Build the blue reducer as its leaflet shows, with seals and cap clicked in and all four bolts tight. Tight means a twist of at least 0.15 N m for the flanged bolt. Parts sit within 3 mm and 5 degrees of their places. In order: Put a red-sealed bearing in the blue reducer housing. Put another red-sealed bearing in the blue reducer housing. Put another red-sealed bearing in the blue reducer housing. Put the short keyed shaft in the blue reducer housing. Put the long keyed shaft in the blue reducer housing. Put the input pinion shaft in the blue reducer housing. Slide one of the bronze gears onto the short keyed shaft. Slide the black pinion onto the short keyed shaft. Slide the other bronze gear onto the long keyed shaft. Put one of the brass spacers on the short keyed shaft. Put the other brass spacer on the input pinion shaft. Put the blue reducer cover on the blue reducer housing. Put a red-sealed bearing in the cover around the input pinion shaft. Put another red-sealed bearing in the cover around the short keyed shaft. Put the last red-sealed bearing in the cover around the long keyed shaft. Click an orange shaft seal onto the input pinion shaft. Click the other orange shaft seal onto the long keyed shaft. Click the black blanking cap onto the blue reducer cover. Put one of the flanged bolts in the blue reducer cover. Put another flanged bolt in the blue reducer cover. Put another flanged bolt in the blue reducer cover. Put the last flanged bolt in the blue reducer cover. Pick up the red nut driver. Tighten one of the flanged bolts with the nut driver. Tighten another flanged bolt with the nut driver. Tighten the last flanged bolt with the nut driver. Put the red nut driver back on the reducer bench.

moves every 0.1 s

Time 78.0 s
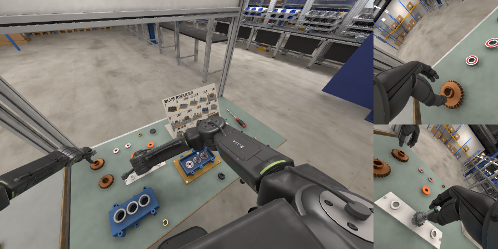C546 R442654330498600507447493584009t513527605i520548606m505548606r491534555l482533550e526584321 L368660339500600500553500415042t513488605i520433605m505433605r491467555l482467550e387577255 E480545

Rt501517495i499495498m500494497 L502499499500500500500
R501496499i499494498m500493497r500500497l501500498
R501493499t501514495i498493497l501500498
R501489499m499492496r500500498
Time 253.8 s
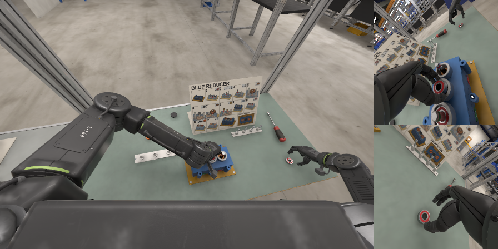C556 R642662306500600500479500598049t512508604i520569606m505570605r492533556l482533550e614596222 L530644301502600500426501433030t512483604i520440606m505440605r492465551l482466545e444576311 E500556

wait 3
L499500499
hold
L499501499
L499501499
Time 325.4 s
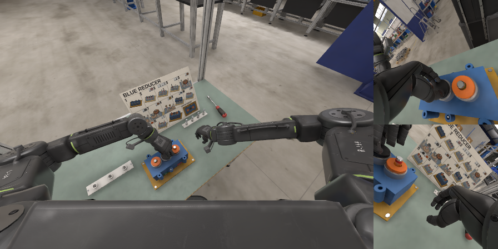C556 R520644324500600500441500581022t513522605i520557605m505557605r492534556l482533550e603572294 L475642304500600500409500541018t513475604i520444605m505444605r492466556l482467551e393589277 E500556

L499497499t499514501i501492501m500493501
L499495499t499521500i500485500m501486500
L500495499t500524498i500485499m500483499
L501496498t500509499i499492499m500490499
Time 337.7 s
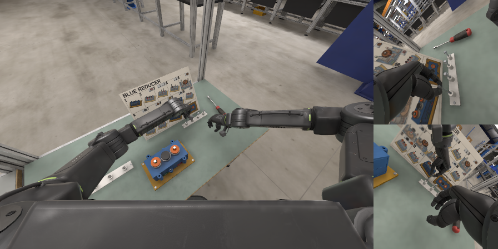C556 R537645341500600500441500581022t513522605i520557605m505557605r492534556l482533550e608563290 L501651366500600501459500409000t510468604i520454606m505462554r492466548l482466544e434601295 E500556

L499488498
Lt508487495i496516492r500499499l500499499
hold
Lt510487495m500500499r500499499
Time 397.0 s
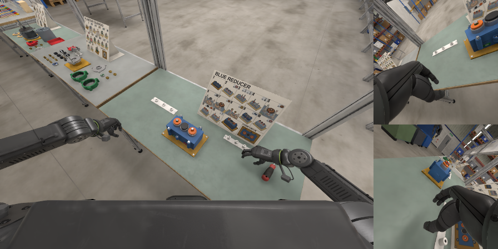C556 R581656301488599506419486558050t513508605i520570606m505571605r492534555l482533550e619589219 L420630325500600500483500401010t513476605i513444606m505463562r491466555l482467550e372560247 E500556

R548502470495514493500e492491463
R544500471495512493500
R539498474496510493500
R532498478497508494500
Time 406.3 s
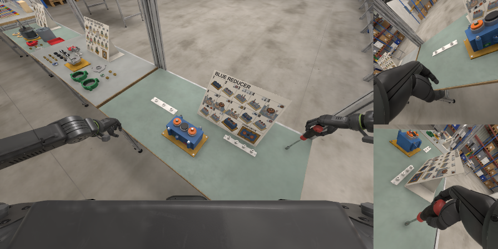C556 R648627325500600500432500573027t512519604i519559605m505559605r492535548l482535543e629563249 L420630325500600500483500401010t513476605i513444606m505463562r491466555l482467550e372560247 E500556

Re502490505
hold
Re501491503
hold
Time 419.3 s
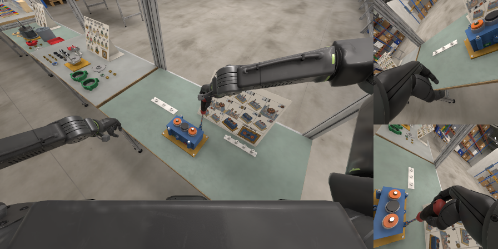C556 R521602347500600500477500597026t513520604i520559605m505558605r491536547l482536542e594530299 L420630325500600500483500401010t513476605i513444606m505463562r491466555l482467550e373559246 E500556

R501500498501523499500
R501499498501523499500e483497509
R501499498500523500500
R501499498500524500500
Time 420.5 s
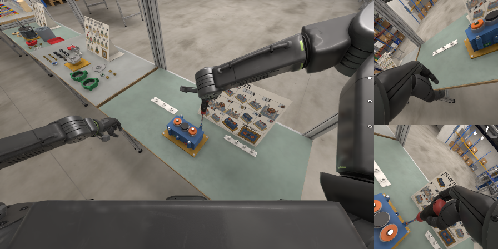C556 R521602346500600500533500594026t513520604i520559605m505558605r491536547l482536542e578523304 L421629325500600500483500401010t513476605i513444606m505463562r491466555l482467550e373559246 E500556

Rt503520494m500491496
hold
hold
hold
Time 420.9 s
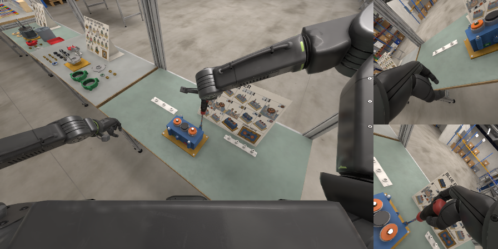C556 R521603346500600500531500595026t513520604i520559605m505558605r491536547l482536542e579523304 L420629325500600500483500401010t513476605i513444606m505463562r491466555l482467550e373559246 E500556

hold
hold
R501500498500498500500t501510498i499494499m500495499
R499500498500496500500t500499500i500499500m500499500
R499499498500495500500i500501500m500501500
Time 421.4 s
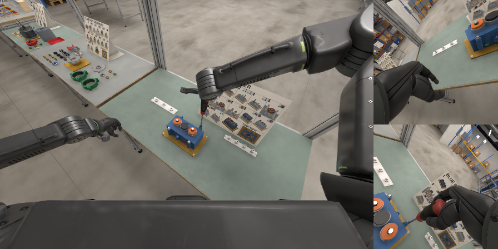C556 R521603346500600500529500596028t513518604i520559605m505558605r491536547l482536542e579523304 L420629325500600500483500401010t513476605i513444606m505463562r491466555l482467550e373559246 E500556

R500500498500491500500t500499500i500502500m500502500e504498498
R501500499500473500500t500499500i500503500m500503500
R501500499499452500500t500498500i500503500m500503500
R502499499499437501500t500497500i500503500m500503500e549514481
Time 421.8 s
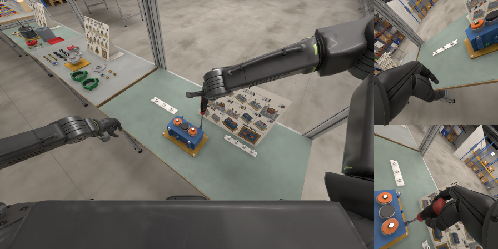C556 R521603346501600499496501600033t513516604i520563605m505562605r491536547l482536542e584524302 L421630325500600500483500401010t513476605i513444606m505463562r491466555l482467550e373559246 E500556

R503499498499430501500m500503500r500500501l500500501e548521481
R503499498500433501500r500498503l500499503
R502498499501438502500r500499502e524516490
R500498501502443502500t499500500r501498503l500499503
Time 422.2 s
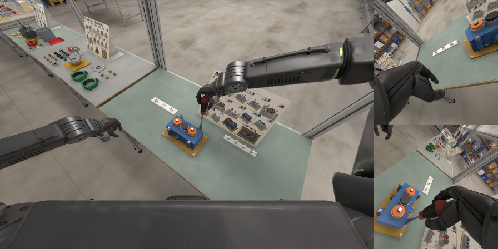C556 R521603346503600498429503571037t513514604i520564605m505564605r491535550l481535545e596528297 L420629325500600500483500401010t513476605i513444606m505463562r491466555l482467550e372559246 E500556

R499498502501444503500r501498503
R499498502501444503500r500498503l501498503
R500498500500439503500r500500504l501499503
R501498499499434503500l501499503
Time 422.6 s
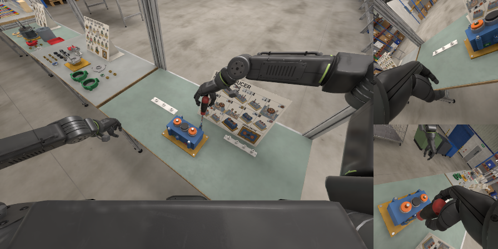C556 R521603347503600500401503514037t512514604i520564605m505564605r492533554l482533549e599541299 L420630325500600500483500401010t513476605i513444606m505463562r491466555l482467550e372559246 E500556

R500498498499429502500r500501502e467533525
R499499498499427502500t500501500i500499500m500499500e453516528
R498499498499441502500t500505500i500495500m500495500e455504524
R499498498499462501500e466497517
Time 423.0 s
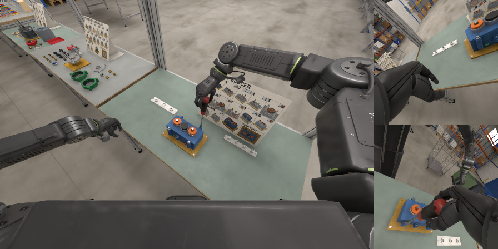C556 R521603346500600501418501443032t512517604i520561605m505561605r492534555l482533550e588548306 L420629325500600500483500401010t513476605i513444606m505463562r491466555l482467550e373559246 E500556

R500498498499480500500t500504500i500495500m500495500e479494509
R502499498500490500500t500499500i500499500m500495500
R502499498500510500500t501506499i499496499m500497499e505493497
R502499499500534499500t501517496i499491498m500494497r500500498l500500498
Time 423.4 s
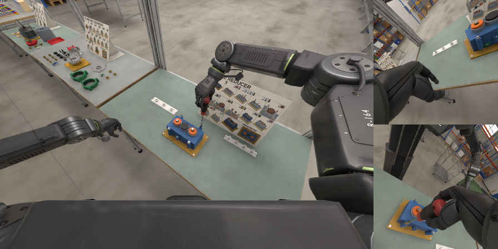C556 R521603346500600500421500439028t513518604i520560605m505556605r492534555l482533550e584547308 L420630325500600500483500401010t513476605i513444606m505463562r491466555l482467550e373559246 E500556

R502499499500555499500t502525493i498488497m499491496
R502499498501566500500i498488497r500500497l501500498e541479474
R502499498501569501500t503524492i498486496m499491496l501500498
R501499498501569502500r500500498e515452478
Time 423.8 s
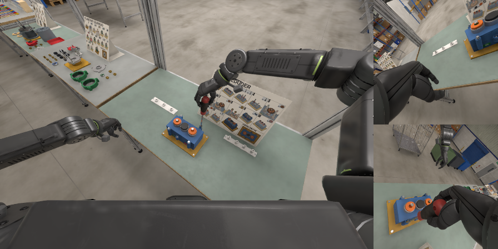C556 R521603346503600500400503496025t511520604i520560605m504556604r492534552l483533548e595540301 L420630325500600500483500401010t513476605i513444606m505463562r491466555l482467550e372559246 E500556

R500499498501561502500r500500498l500500498
R499498498501550502500r500500498l500500498
R500498498501540502500e461434492
R501499498501534501500t504523492r500500498l500501498e461449495
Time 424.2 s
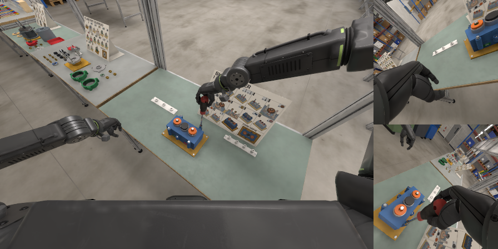C556 R520603347501600500419501559024t511521604i520560605m504556604r492533550l482533545e591520297 L420629325500600500483500401010t513476605i513444606m505463562r491466555l482467550e373559246 E500556

R502500496500534500500e483478498
R501500496500544500500e509517505
R501499499501557501500m501492497r500501499l500501499e516540513
R502498502503566501500
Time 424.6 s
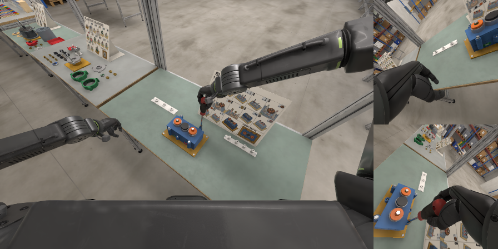C556 R521603345502600498450503586025t511520604i520560605m504555604r492534548l482534544e590519298 L421630325500600500483500401010t513476605i513444606m505463562r491466555l482467550e373559247 E500556

R502498503503571501500
R500498501502571500500e454503522
R499498499502566499500r499501499l500501499e442488518
R499498498501547499500
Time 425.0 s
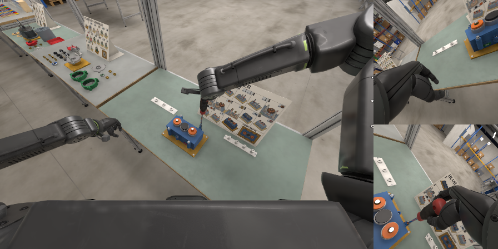C556 R520603346499600499525501597025t511521604i521560605m505556604r492535548l482535543e579522303 L420629325500600500483500401010t513476605i513444606m505463562r491466555l482467550e372559246 E500556

R500498497501526499500e470490505
R502499498
Rt504519494i498488497m500493498r500501500
Rt504515496i498490498m500495499
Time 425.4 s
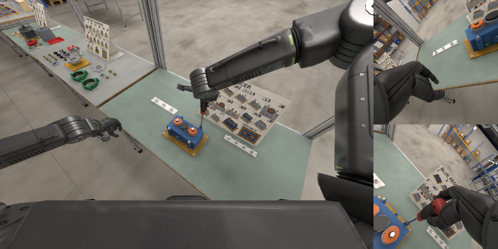C556 R521603346500600500546500589025t512521604i521560605m505556604r491536547l482535542e572520305 L421629325500600500483500401010t513476605i513444606m505463562r491466555l482467550e373559246 E500556

hold
Ri498489497
hold
Rt502512497i499491498m500496499
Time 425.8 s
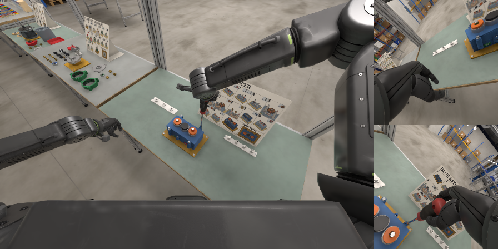C556 R521603346500600500546500589025t513520604i520560605m505556605r491536547l482535542e572520305 L420630325500600500483500401010t513476605i513444606m505463562r491466555l482467550e373559246 E500556

R502499499500498500500t500504500i500497500m500499500
R502499499500496500500t500499500i500501500m500501500
R502499499500495500500i500502500m500502500
R501500499500491500500t500499500i500502500m500502500
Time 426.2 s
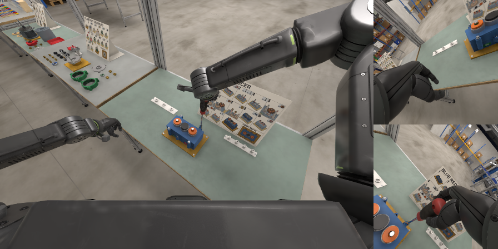C556 R521603346500600500542500591029t513518604i521562606m505558605r491536547l482535542e573520305 L420629325500600500483500401010t513476605i513444606m505463562r491466555l482467550e373559246 E500556

R501500499500475500500t500498500i500502500m500503500
R501500498500457500500t500496500i500504500m500505500r500499501l500499501e540510490
R502500498500442501500i499502500m500505500r500499504l501498502e555520486
R503500498500435501500i499500500r500499503l500499503e557524483
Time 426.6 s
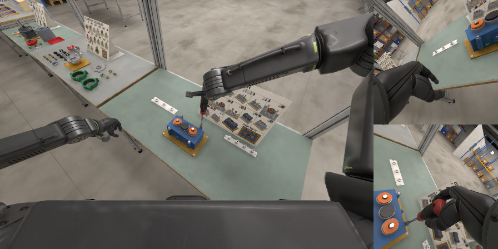C556 R521603346501600499497501600037t513515604i520565606m505563605r492535550l482534544e583522302 L421630325500600500483500401010t513476605i513444606m505463562r491466555l482467550e373559246 E500556

R503499498500433501500m500502500r500499506l500500504e552526482
R502499498500433501500r500499504l500499504
R501498499501437501500r500500504l500500503
R500498501501441502500r500500502e518521495
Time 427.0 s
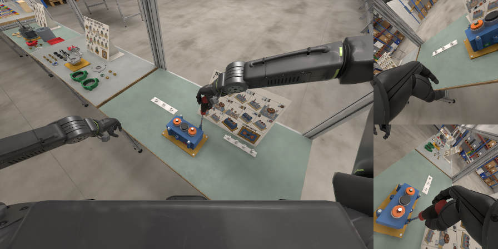C556 R521604345503600498436503577037t513514604i520565606m505564605r492534554l482533548e595528297 L420629325500600500483500401010t513476605i513444606m505463562r491466555l482467550e372559246 E500556

R500497502501443503500l500500501
R500498501500441503500
R501498500500438503500
R501498499499435503500l501500501e484541518
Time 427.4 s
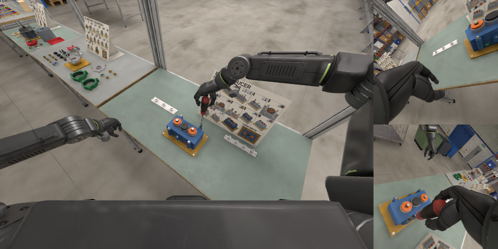C556 R521603347503600500401503514037t513514604i520564606m505564605r492534555l482533549e599540298 L420629325500600500483500401010t513476605i513444606m505463562r491466555l482467550e372559246 E500556

R499498498499433503500
R498498498499432502500e457519527
R498499497499441502500t500505500i500494499m500495500l500499500e456506524
R499499498499459501500
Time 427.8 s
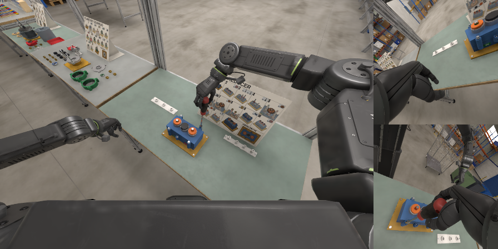C556 R521603346500600501416501446032t513517604i520561605m505562605r492534555l482533550e589548306 L420630325500600500483500401010t513476605i513444606m505463562r491466555l482467550e373559246 E500556

R500498498499477500500i500495500m500495500e477494510
R501498498499488500500t500504500i500496500m500495500e484491506
R502499498500503500500t500499500i500501500m500498500
R502500499500527500500t500508498i500497499m500497499r500500499
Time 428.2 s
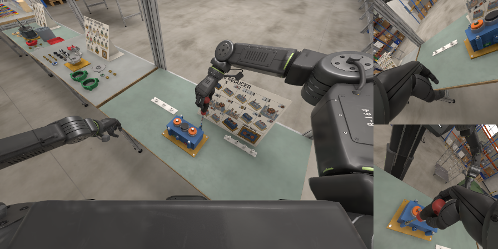C556 R521603346500600500424500435027t513518605i520559605m505557605r492534555l482533550e583546308 L420630325500600500483500401010t513476605i513444606m505463562r491466555l482467550e373559246 E500556

R502499499501549499500t501519495i499492498m500494497r500500497l500500498
R502499498500564500500t502526492i499487497m499490496l501500498
R502499498501569501500t503523493m499490496l501500498e536472474
R501499498501569501500t504524492i498485496m499488496r500500498l501501498
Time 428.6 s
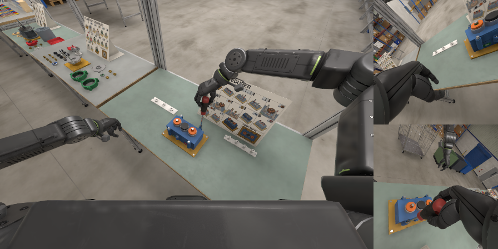C556 R521603347502600500400502500023t512522604i520558605m505556604r492534553l483533548e595541302 L420629325500600500483500401010t513476605i513444606m505463562r491466555l482467550e372559246 E500556

R500499498501564502500r500500498
R499499498501553502500r500500498l500500498e481435488
R499499498501542502500t504525491r500500498l500500498
R501499498500535501500e458441494
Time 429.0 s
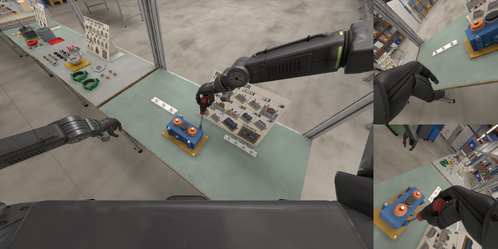C556 R520603347501600500417501556022t512522604i520558605m504555605r492534550l482533545e592522297 L420630325500600500483500401010t513476605i513444606m505463562r491466555l482467550e372559247 E500556

R502499497500533501500r500500498l500501498e475468496
R501500496500541500500e504507502
R501500498501553501500e518537510
R502499501502565501500t504524492r500501499l500501499e508540517
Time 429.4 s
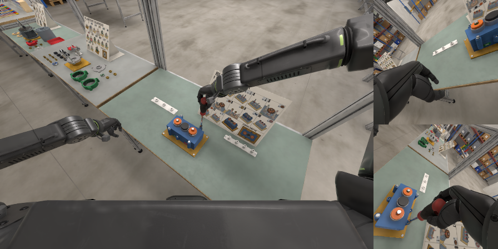C556 R521603346502600498452503588022t512522604i520558605m504555604r492534548l482534543e589518297 L421630325500600500483500401010t513476605i513444606m505463562r491466555l482467550e373559247 E500556

R503499503503570501500
R501499502503572500500t504523492i498487496m501491496e460507523
R499499500502570499500e442490520
R499499498502553499500r499501499e447485513
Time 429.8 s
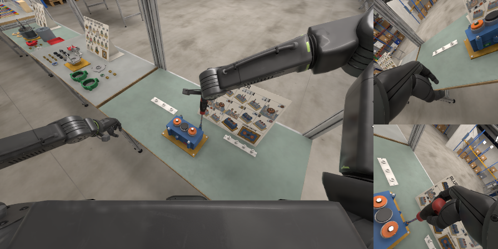C556 R521603346499600499520501598023t513521604i519558605m505555604r492534548l482535543e580523303 L420629325500600500483500401010t513476605i513444606m505463562r491466555l482467550e372559246 E500556

R500499497501532499500
hold
R503499498
hold
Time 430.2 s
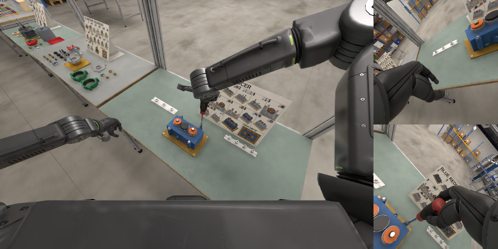C556 R521603346500600500546500589023t513521604i519558605m506555604r491535547l482535543e573520305 L421629325500600500483500401010t513476605i513444606m505463562r491466555l482467550e373559246 E500556

hold
R500499499500498499500t501514496i499492498m499494498
R500499499500496500500t500502500i500499500m500499500
R501499499500494500500t500499500i500501500m500501500
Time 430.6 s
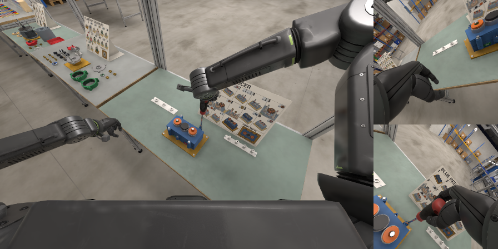C556 R521603346500600500545500589024t513520604i519559605m505556605r491535547l482535543e572520305 L420630325500600500483500401010t513476605i513444606m505463562r491466555l482467550e373559246 E500556

R502500499500491500500t500499500i500501500m501502500
R502500499500475500500t500499500i500502500m500502500
R501500498500457500500t500498500i500502500m500502500e539509490
R501500498500442501500t500494500i500506500m500506500r500500501l500499502e554520486
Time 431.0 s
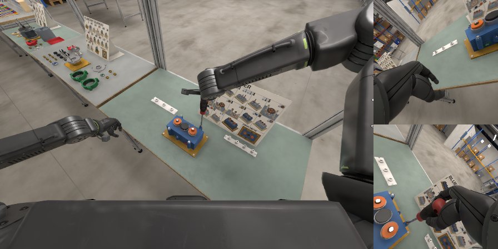C556 R521603346501600499515501599030t513518605i520562605m506559605r491535547l482535543e578521303 L421630325500600500483500401010t513476605i513444606m505463562r491466555l482467550e373559246 E500556

R502500498500435501500t500495500r500499503l500499503e557524483
R502499498500433501500t500497500i500503500r500499506l501498503e552526482
R502499498500433501500i500499500l501499504
R502499499501437501500
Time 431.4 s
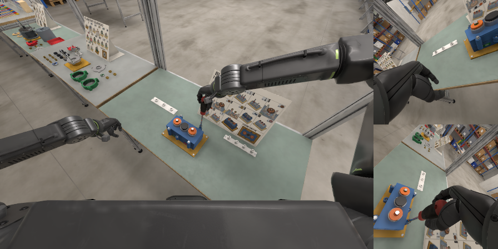C556 R520603346502600498452503587038t513514605i520565605m506563605r491534552l482533547e594528298 L420629325500600500483500401010t513476605i513444606m505463562r491466555l482467550e372559246 E500556

R501498501501441502500t500501500r500500502l500500503e518521495
R500497502501443503500r500500502
R500498501500441503500
R500498500500438503500r500500501
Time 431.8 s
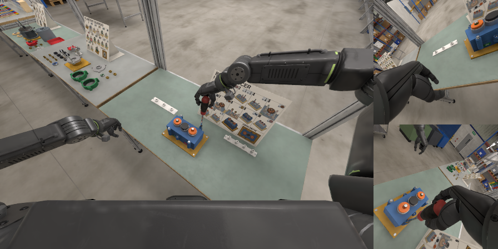C556 R521603346503600500405503531037t513515605i520564605m506564605r491534555l482533550e599537298 L420630325500600500483500401010t513476605i513444606m505463562r491466555l482467550e373559247 E500556

R500498499499435503500e483542519
R499498498499433503500
R499499498499432502500e458519526
R499499498499441502500t500505500i500495500m500496500e455504524
